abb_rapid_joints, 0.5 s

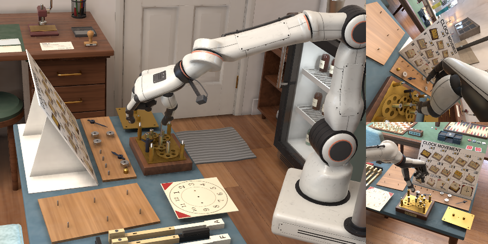R joints -27 -6 113 -48 43 7, 591 165 144, 20 -36 -91, 92 40 5, 50, tips 21 17 177, 22 116 178, 9 62 105, -14 58 94, -30 56 85. Torso joints 345. Base. Camera 70 1614 913, 25 -86 -45, -95 -31 7
MoveAbsJ [-26.9,-5.7,113.1,-48.1,43.1,7.4], vmax, fine, tool0;
g_MoveTo 50.0;
Set_thumb [21.3,17.5,176.8];
Set_index [21.8,115.6,178.4];
Set_middle [9.2,62.0,105.4];
Set_ring [-14.0,57.6,93.8];
Set_little [-29.9,55.7,84.9];
Set_torso [344.8];
Set_base [0.0,0.0,0.0];

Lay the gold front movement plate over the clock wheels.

MoveAbsJ [-20.2,-1.3,104.0,-48.1,52.7,10.6], vmax, fine, tool0;
g_MoveTo 61.0;
Set_thumb [21.4,10.0,176.8];
Set_index [21.8,122.7,178.3];
Set_middle [9.2,61.9,105.4];
Set_ring [-14.0,57.6,93.7];
Set_little [-29.6,55.7,85.1];
Set_base [-0.1,0.1,0.0];
